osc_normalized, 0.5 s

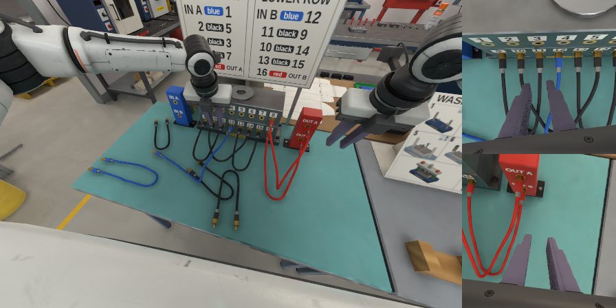R 483 -228 1048, 29 -3 -96, -11 -99 0, 25. L 574 147 989, 31 0 -95, 2 -100 1, 25. Base. Head 10 52. Camera 144 13 1366, 61 11 -79, 17 -98 0

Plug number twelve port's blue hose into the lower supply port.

[0.000, 0.000, 0.000, 0.000, 0.000, 0.000, 0.61, -0.179, 0.348, -0.023, 0.001, -0.009, 0.502, 0.61, 0.000, 0.000, 0.000, 0.000, 0.000]
